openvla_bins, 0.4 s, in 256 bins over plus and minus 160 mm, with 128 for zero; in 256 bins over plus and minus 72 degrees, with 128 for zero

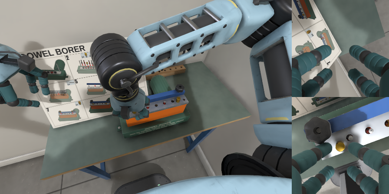R -41 46 393, 3 45 89, 100 4 -5, 20, tips 18 -18 131, 19 18 131, -19 17 131, -19 -16 131. L -293 -3 324, 0 61 79, -19 78 -60, 22, tips 19 19 131, 19 -19 131, -19 -19 131, -19 19 131. Base. Head -17 52. Camera 1294, 0 -61 -79

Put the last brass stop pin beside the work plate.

183 76 107 119 127 129 91 128 124 128 128 132 128 128 132 128 128 123 128 128 128 128 128 128 128 50 128 128 128 128 128 128 128 128 128 128 128 128 128 128 128 128 128
